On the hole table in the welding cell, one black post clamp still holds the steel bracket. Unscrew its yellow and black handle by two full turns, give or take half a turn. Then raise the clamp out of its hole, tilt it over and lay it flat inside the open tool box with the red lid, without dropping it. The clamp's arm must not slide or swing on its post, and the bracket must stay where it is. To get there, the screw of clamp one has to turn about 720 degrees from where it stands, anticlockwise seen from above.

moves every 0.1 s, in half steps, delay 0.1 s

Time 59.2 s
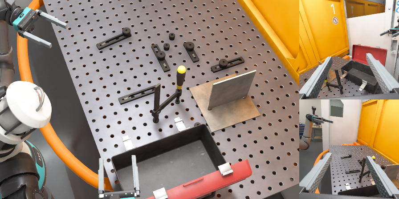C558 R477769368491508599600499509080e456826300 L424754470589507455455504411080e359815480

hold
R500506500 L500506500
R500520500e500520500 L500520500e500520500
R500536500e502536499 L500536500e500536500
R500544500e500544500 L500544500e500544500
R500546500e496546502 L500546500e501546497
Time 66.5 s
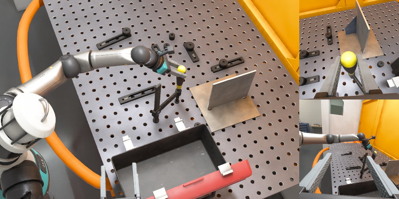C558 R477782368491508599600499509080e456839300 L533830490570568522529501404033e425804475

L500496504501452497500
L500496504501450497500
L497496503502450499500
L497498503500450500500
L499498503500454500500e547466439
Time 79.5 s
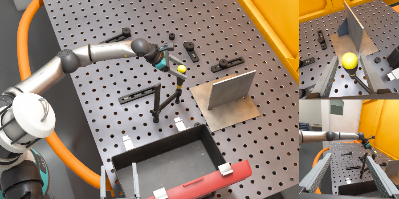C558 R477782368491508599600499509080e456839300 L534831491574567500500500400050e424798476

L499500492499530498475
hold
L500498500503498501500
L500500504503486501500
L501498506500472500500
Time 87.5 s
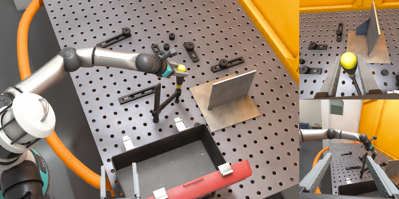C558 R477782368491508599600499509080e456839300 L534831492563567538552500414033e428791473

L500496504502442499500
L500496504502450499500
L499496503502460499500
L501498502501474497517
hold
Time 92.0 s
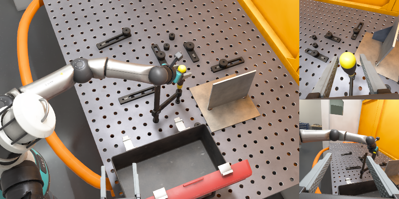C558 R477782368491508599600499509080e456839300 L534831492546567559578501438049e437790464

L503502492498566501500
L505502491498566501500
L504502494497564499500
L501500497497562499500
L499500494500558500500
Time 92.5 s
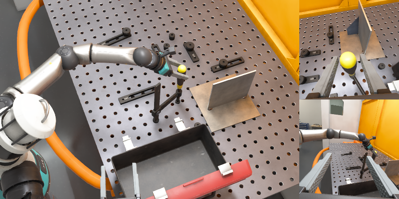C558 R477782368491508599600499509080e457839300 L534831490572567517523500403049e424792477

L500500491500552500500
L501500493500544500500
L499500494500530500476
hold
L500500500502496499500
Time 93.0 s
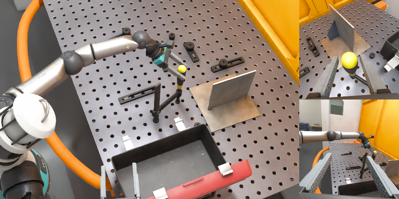C558 R477782368491508599600499509080e457840300 L534831490573567487483500401049e428796474

L499500503502482499500
L501500506502468499500
L501498508500456500500
L501498508502448499500
L501498508502444499490
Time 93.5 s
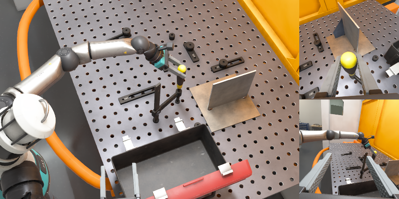C558 R477782368491508599600499509080e457840300 L534831490574567501501500400033e424794477

L501498508502444499500
L501498506502444499500
L501498506502444499500
L501498506502442499500
L501498506500442500500
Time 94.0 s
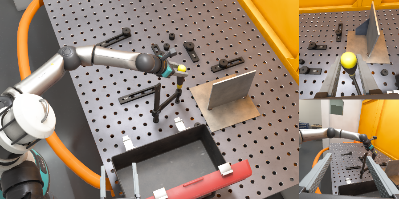C558 R477782368491508599600499509080e457840300 L534831491564567538551500414033e428789473

L500498504500444500500
L502498504502450499500
L503498501502460499500
L503498501502476499516
L504500500
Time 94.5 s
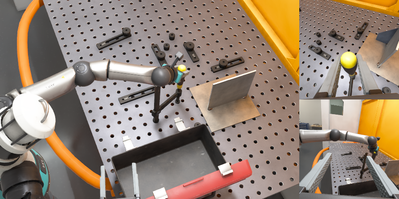C558 R477782368491508599600499509080e457839300 L533831493539567563585501447033e442790455

L504502498500506500500
L502504499500520500500
L502502499499536498500
L504502498498554501500
L503500497498564501500
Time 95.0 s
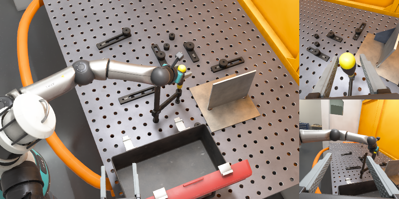C558 R477782368491508599600499509080e457840300 L534831492546567559579500438049e439789461

L504500494498566501500
L503502492498566501500e451504548
L501502493498566501500
L501502493497562499500
L500502496500560500500
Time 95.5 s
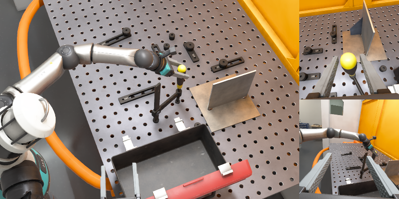C558 R477782368491508599600499509080e456839300 L534831491571567522529500404049e425790476

L500500496500556500500
L501500493500548500500
L499500492499538498500
L499500494499522498500
hold
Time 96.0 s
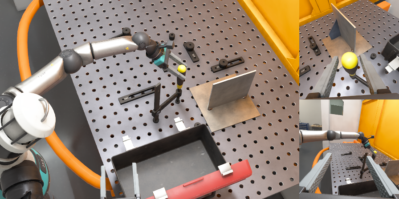C558 R477782368491508599600500509080e456839300 L534831490573567488483500401049e427795474

hold
hold
L497500499501500502476
L496500500501496502500
L499498503502488499500
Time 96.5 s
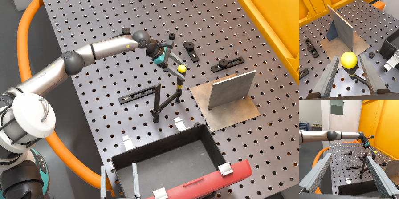C558 R477782368491508599600499509080e456839300 L534831489573567485480500402045e428795474

L500498504502476499500
L501498506500462500500
L501498506500450500500
L501496506502446499500
L501498506502446499500
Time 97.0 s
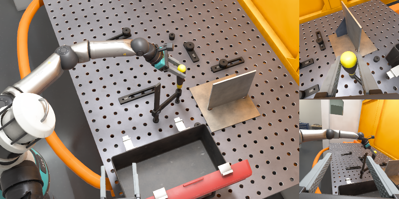C558 R477782368491508599600499509080e456839300 L534831490574567506507500400033e423792478

L501498506500446500500
L501498506500444500500
L501496506502444499500
L501496506502444499500
L501496506502444499500
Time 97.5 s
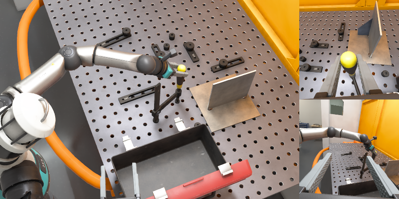C558 R477782368491508599600499509080e456839300 L533831491564567538551500414033e429787472

L500496504501446497500
L500496504501454497500
L499496503502466499500
L501496502502482499500
hold
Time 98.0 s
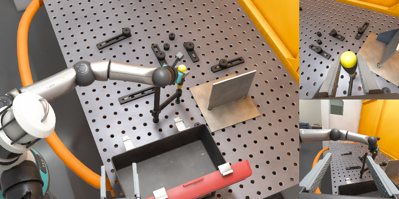C558 R477782368491508599600499509080e456839300 L533831493538567563585501448033e442789455

hold
L501496502499500498522
hold
hold
hold
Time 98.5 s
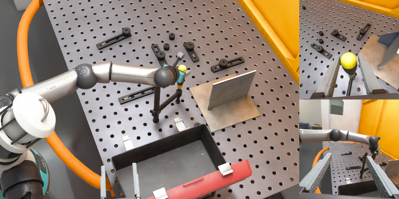C558 R477782368491508599600499509080e456839300 L533830493537567564587500450045e443788454

L500504500
hold
L499500498500502500500
L494490487494508496500
L485480476487516490500
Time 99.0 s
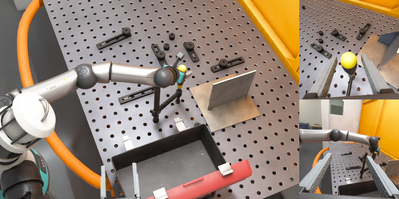C558 R477782368491508599600500509080e456839300 L533830492538567564586500449055e443789454

L474480472478528486500
L465488472469536483500
L460498474461540482500e399502593
L457508477459540481500
L454520481454538481500
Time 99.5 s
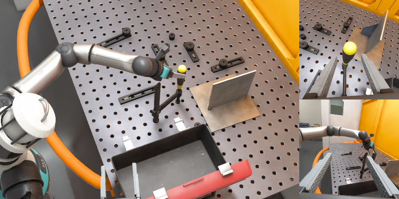C558 R477783368491508599600499509080e456839300 L525827485560572535569476431055e423785477

L452530486452536480500
L450540492450532481500
L448548492446528482500
L452556495445520481500
L452566500442514478500
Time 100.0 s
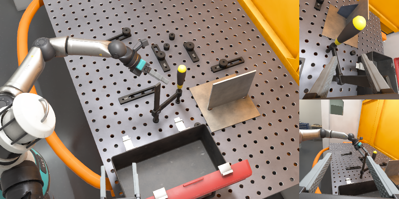C558 R477782368491508599600499509080e456839300 L512836481576563483539435435055e399798489

L457572502444508477500
L463580501445502474500
L479584498447496473500
L491588495451490474500
L506572493463488477500
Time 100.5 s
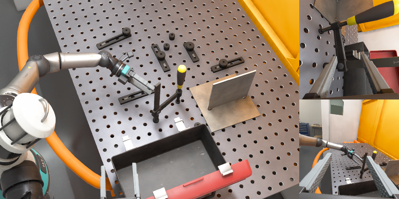C558 R477782368491508599600499509080e456839300 L502853482583532455520406471055e390822486

L516550491477488484500
L514524492490494491500
L505510496497498497500
hold
hold
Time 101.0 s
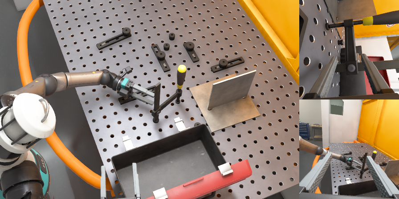C558 R477782368491508599600499509080e456839300 L504867480590507457506400496055e396836476

hold
hold
L517498490
L536498482
L546498475498502501500
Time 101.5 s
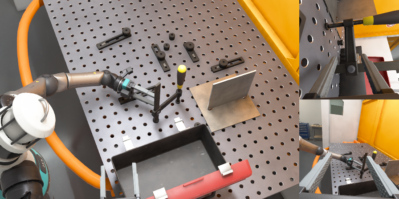C558 R477782368491508599600499509080e456839300 L505867480590507457506400496055e397836476

L548498474
L544498476
L539498480
L523500488
hold
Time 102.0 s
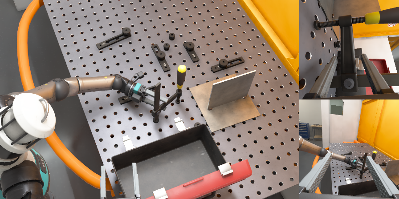C558 R477782368491508599600499509080e456839300 L518866473589507456506400497055e408836471

hold
L499500503500500500460
L501500502500500500460
L500500500500500500460
L500500500500500500460
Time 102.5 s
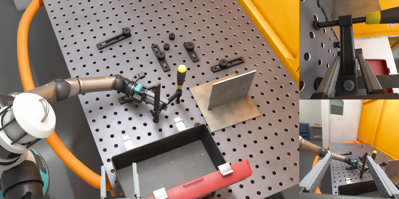C558 R477782368491508599600499509080e456839300 L518867473590507456506400497040e409836471

hold
hold
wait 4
L502492499
L502490499
hold
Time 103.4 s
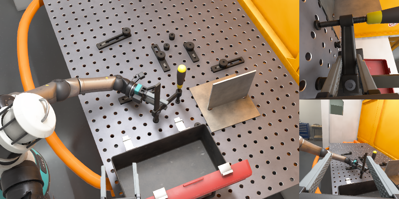C558 R477782368491508599600499509080e456839300 L518867473590507456506400496030e409836470

hold
hold
L503486501
L503480501
L503470501
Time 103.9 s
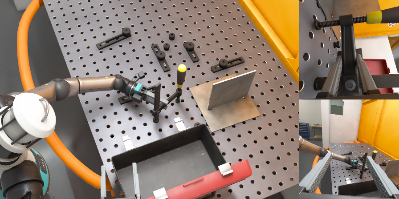C558 R477782368491508599600499509080e456839300 L518866473590507456506400496030e409836471

L503464501
L503460501
L503462501
L502474499
L502482499
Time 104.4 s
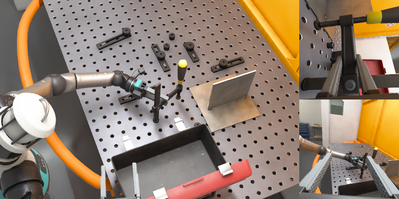C558 R477782368491508599600499509080e456839300 L518859473590507456506400496030e405833475

hold
hold
hold
L500500500
L500510500500500500500
L499522498
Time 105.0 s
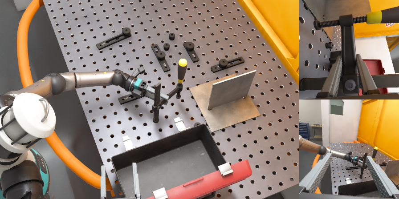C558 R477782368491508599600499509080e456839300 L518857473589507456506400496030e404833475

L499536498502500499500
L497546499
L497544497
L497536497
L497530497
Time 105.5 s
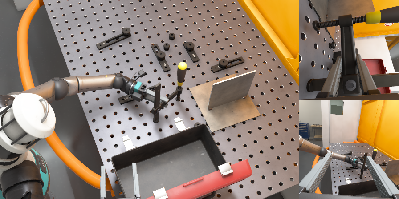C558 R477782368491508599600499509080e456839300 L518863473590504456503400496030e408835472

hold
hold
hold
L497514499503500503500
L497514499506500499500
hold
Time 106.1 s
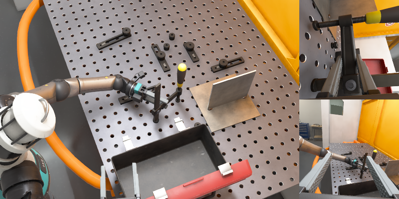C558 R477782368491508599600499509080e456839300 L518865473590504456503400496030e409836470

L497512499506500499500
hold
L496510500
hold
hold
L496512500
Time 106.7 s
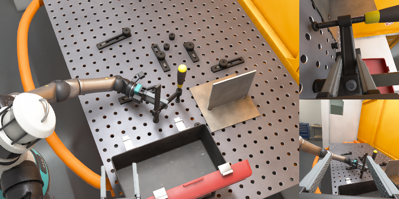C558 R477782368491508599600499509080e456839300 L518865472590504456501400494029e409837470

L496514500
hold
L496514500503502501526
L496508500
L494500501
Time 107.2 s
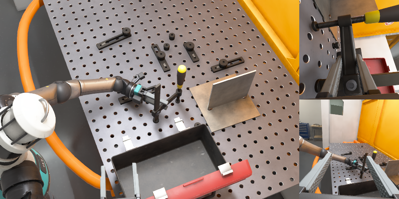C558 R477782368491508599600499509080e456839300 L518867472590503456501400494035e410837469

L483492510
L468490516503500501500
L454484520512502492500
L447478519523506483500
L458478510536512473500
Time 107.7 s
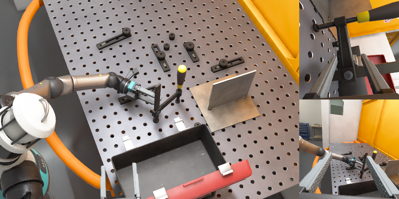C558 R477782368491508599600499509080e456839300 L510864476589504455498401487055e402837474

L472480501548516465500
L483484497553516461500
L487486495552516459500
L488488492552516459500
L489488490553516461500
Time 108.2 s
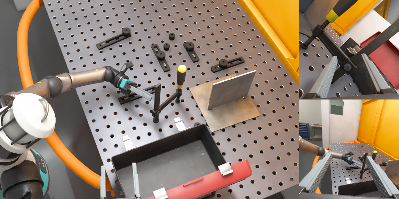C558 R477782368491508599600499509080e456839300 L503859476583498444463423448055e401836474

L490490491553514461500
L491490491553514461500
L492492488553516461500
L492492488549516463500
L497494488541514469500
